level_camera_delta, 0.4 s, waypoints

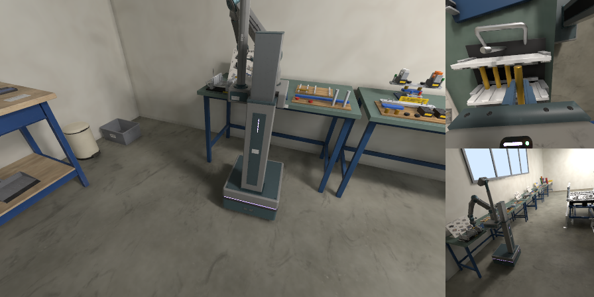R 150 448 1682, 0 100 0, -40 0 -92, 15. Base. Camera 569, 0 57 82, 100 0 0

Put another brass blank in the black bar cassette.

R501529499500500501485 B500500500
